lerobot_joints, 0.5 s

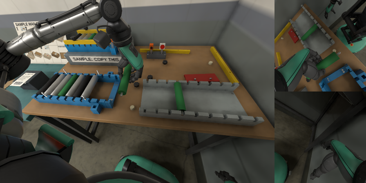R joints -49 12 11 125 19 -30 -3, 225 -289 603, 0 0 -100, 100 0 0, 96, tips 15 -12 123, 21 106 124, 4 106 125, -13 107 122, -28 104 102. L joints 100 65 -76 122 99 -92 -18, 396 214 977, -10 45 -89, -23 86 46, 25, tips 16 -28 124, 21 -68 126, 4 -68 126, -12 -68 122, -28 -64 109. Torso joints 207. Base. Head 24 42. Camera 148 34 1250, 56 30 -77, 40 -91 -7
{"right_j1.pos": -49.3, "right_j2.pos": 11.9, "right_j3.pos": 10.6, "right_j4.pos": 124.9, "right_j5.pos": 18.7, "right_j6.pos": -30.2, "right_j7.pos": -3.4, "right_grip.pos": 100, "right_thumb_x.pos": 15.0, "right_thumb_y.pos": -12.0, "right_thumb_z.pos": 123.1, "right_index_x.pos": 21.1, "right_index_y.pos": 105.7, "right_index_z.pos": 124.2, "right_middle_x.pos": 4.0, "right_middle_y.pos": 106.2, "right_middle_z.pos": 125.3, "right_ring_x.pos": -12.5, "right_ring_y.pos": 106.7, "right_ring_z.pos": 121.6, "right_little_x.pos": -28.1, "right_little_y.pos": 104.4, "right_little_z.pos": 102.2, "left_j1.pos": 99.8, "left_j2.pos": 65.1, "left_j3.pos": -76.5, "left_j4.pos": 121.7, "left_j5.pos": 99.3, "left_j6.pos": -91.9, "left_j7.pos": -18.2, "left_grip.pos": 26, "left_thumb_x.pos": 15.6, "left_thumb_y.pos": -28.0, "left_thumb_z.pos": 124.1, "left_index_x.pos": 20.9, "left_index_y.pos": -68.4, "left_index_z.pos": 125.6, "left_middle_x.pos": 3.7, "left_middle_y.pos": -68.2, "left_middle_z.pos": 125.6, "left_ring_x.pos": -12.3, "left_ring_y.pos": -67.7, "left_ring_z.pos": 121.5, "left_little_x.pos": -27.7, "left_little_y.pos": -63.6, "left_little_z.pos": 108.9, "t1.pos": 207.4, "forward.pos": 0.0, "left.pos": 0.0, "turn_left.pos": 0.0, "pan.pos": 24.0, "tilt.pos": 41.9}

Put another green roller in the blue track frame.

{"right_j1.pos": -49.4, "right_j2.pos": 11.9, "right_j3.pos": 10.6, "right_j4.pos": 124.9, "right_j5.pos": 18.7, "right_j6.pos": -30.2, "right_j7.pos": -3.4, "right_grip.pos": 100, "right_thumb_x.pos": 14.9, "right_thumb_y.pos": -11.9, "right_thumb_z.pos": 123.1, "right_index_x.pos": 21.1, "right_index_y.pos": 105.6, "right_index_z.pos": 124.3, "right_middle_x.pos": 3.9, "right_middle_y.pos": 106.2, "right_middle_z.pos": 125.3, "right_ring_x.pos": -12.6, "right_ring_y.pos": 106.7, "right_ring_z.pos": 121.6, "right_little_x.pos": -28.2, "right_little_y.pos": 104.3, "right_little_z.pos": 102.2, "left_j1.pos": 97.7, "left_j2.pos": 80.7, "left_j3.pos": -74.0, "left_j4.pos": 123.6, "left_j5.pos": 99.6, "left_j6.pos": -96.3, "left_j7.pos": -32.2, "left_grip.pos": 11, "left_thumb_x.pos": 15.9, "left_thumb_y.pos": -59.0, "left_thumb_z.pos": 112.0, "left_index_x.pos": 20.4, "left_index_y.pos": -48.5, "left_index_z.pos": 119.5, "left_middle_x.pos": 4.3, "left_middle_y.pos": -58.1, "left_middle_z.pos": 122.4, "left_ring_x.pos": -12.4, "left_ring_y.pos": -64.0, "left_ring_z.pos": 120.4, "left_little_x.pos": -27.7, "left_little_y.pos": -64.4, "left_little_z.pos": 108.9, "t1.pos": 207.5, "forward.pos": 0.0, "left.pos": 0.0, "turn_left.pos": 0.0, "pan.pos": 23.9, "tilt.pos": 41.9}
